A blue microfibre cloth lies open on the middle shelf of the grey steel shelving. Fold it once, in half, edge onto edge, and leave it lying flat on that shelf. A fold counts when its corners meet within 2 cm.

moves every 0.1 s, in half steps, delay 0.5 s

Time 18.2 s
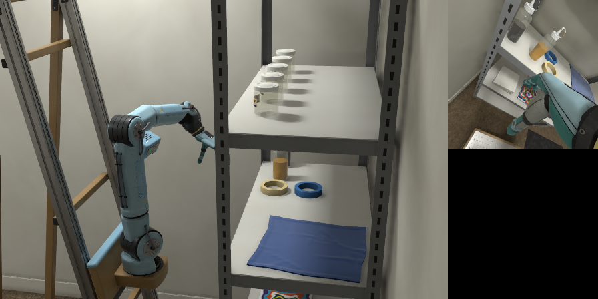C520 R485705768500600500598500480096t515488623i521606624m504606625r487607622l472604602e414643686

hold
hold
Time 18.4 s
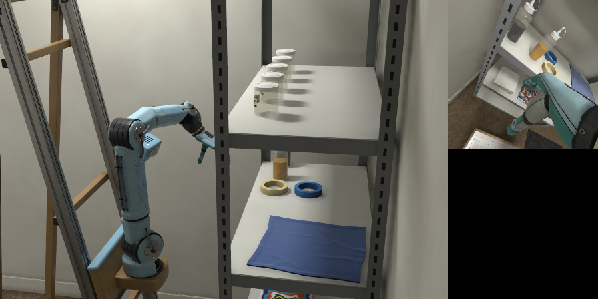C520 R485705768500600500598500480096t515488623i521606624m504606625r487607622l472604602e414646685

R507500480500502500500t500502501i500498501m500497500r500497500l500498501
R519500457500506500500t500506501i500494501m500494500r500494500l500496502
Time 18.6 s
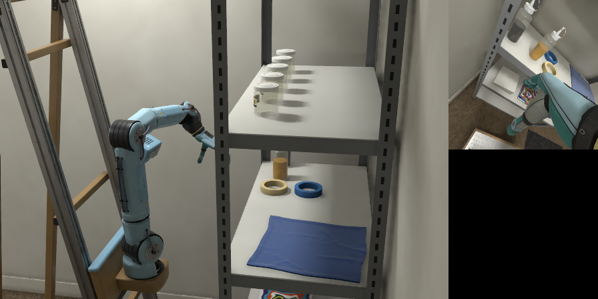C520 R485705768500600500598500480096t515488623i521606624m504606625r487607622l472604602e415647685

R535500429500510500500t500509501i500491501m500491500r500491500l500494503
R545500409498514499500t500510501i500490500m500490500r500490500l500494503
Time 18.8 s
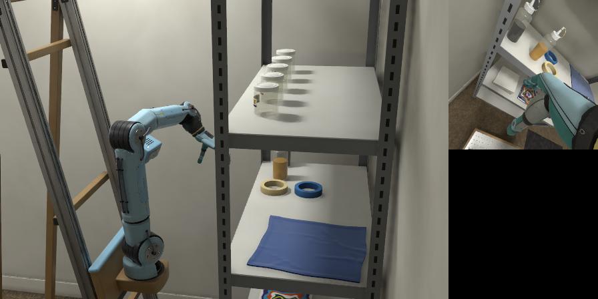C520 R485705768500600500598500480096t515488623i521606624m504606625r487607622l472604602e415648685

R555500391500516497500t500510500i500490500m500489500r500489500
R559500382500518497500t500511500i500490500m500489500r500489500l500495502
R563498377500520497500t500511500i500490500m500489500r500489500l501494503
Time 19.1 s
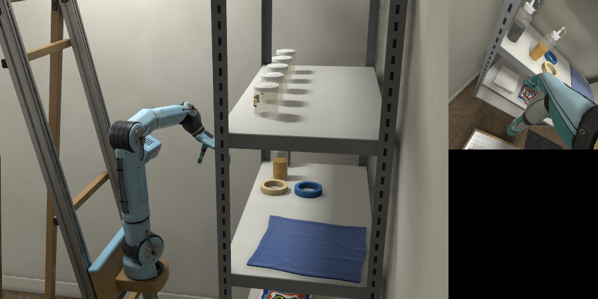C520 R485705768500600500598500480096t515488623i521606624m504606625r487607622l472604602e414648685

R564498376498520499500t500511500i500489500m500489500r500489500l501492503
R562498375498520499500t500506500i500494500m500493500r500494500l500490502
